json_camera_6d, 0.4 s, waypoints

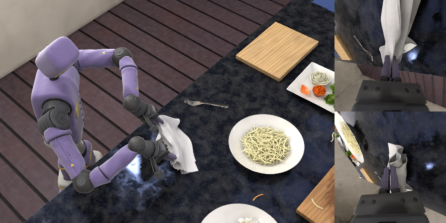R 19 174 1629, 69 31 65, -66 63 41, 2. L -30 43 1747, 58 41 70, -76 57 30, 3. Camera 1440, -6 -65 -75
{"right": {"position": [0.019, 0.174, 1.629], "rotation": [0.279, 0.716, -0.640, -0.663, 0.626, 0.412], "gripper": 0.002}, "left": {"position": [-0.030, 0.043, 1.747], "rotation": [0.279, 0.712, -0.645, -0.763, 0.572, 0.302], "gripper": 0.003}}

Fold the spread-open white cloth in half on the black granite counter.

{"right": {"position": [-0.019, 0.206, 1.644], "rotation": [0.275, 0.719, -0.638, -0.583, 0.653, 0.484], "gripper": 0.000}, "left": {"position": [-0.073, 0.072, 1.765], "rotation": [0.283, 0.713, -0.642, -0.679, 0.621, 0.392], "gripper": 0.000}}
